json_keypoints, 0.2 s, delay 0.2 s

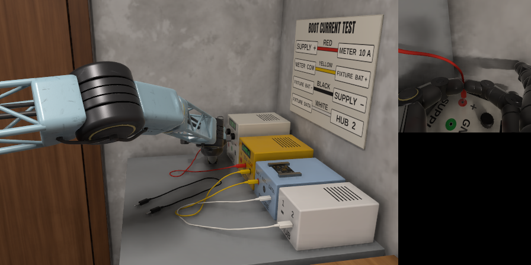R 1070 380 856, 53 74 -42, 21 36 91, 0, tips 0 -14 158, 30 94 176, 0 9 160, -30 95 176. Camera 390 -631 1261, 50 82 -28, 85 -52 0
{"arm": {"points": [1006.1, 291.5, 906.3, 1067.9, 376.2, 847.1, 1072.1, 383.5, 865.3], "thumb": [0.0, -13.8, 158.1], "index": [30.3, 94.3, 176.2], "middle": [0.0, 8.7, 160.5], "ring": [-30.3, 94.9, 176.4]}}

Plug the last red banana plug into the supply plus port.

{"arm": {"points": [1014.7, 287.8, 907.2, 1076.8, 371.8, 847.3, 1081.0, 379.2, 865.4], "thumb": [0.0, -8.8, 155.0], "index": [30.3, 94.5, 176.1], "middle": [0.0, -0.3, 155.6], "ring": [-30.3, 94.8, 176.5]}}
